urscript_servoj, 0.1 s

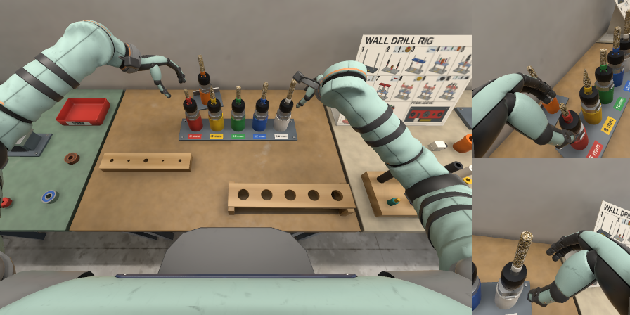R joints 38 41 -26 115 55 -110 120, 541 -205 988, 26 28 -92, 83 -56 7, 57, tips 12 5 104, 20 74 106, 6 74 105. L joints 55 57 -40 91 105 -68 36, 557 181 1013, -17 -37 -92, -90 43 -1, 56, tips 13 -5 104, 21 -74 105, 5 -74 106. Torso joints 286. Base. Head 0 56. Camera 107 0 1396, 49 0 -87, 0 -100 0
servoj([0.6663, 0.7155, -0.4593, 2.0061, 0.9576, -1.9253, 2.0897]) # right
rq_move(76) # right
set_thumb([0.012, 0.005, 0.104]) # right
set_index([0.020, 0.074, 0.106]) # right
set_middle([0.006, 0.074, 0.105]) # right
servoj([0.9600, 0.9998, -0.6969, 1.5842, 1.8367, -1.1891, 0.6255]) # left
rq_move(77) # left
set_thumb([0.013, -0.005, 0.104]) # left
set_index([0.021, -0.074, 0.105]) # left
set_middle([0.005, -0.074, 0.106]) # left
set_torso([0.286])
set_base([0.000, 0.000, 0.0000])
set_head([-0.0005, 0.9790])

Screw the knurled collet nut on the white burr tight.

servoj([0.5758, 0.9087, -0.3974, 2.0977, 1.0777, -1.6955, 1.7172]) # right
rq_move(75) # right
set_index([0.021, 0.074, 0.106]) # right
servoj([0.8783, 1.1767, -0.6601, 1.7909, 1.8082, -1.1910, 0.6401]) # left
rq_move(78) # left
set_index([0.020, -0.074, 0.105]) # left
set_base([0.000, 0.000, -0.0006])
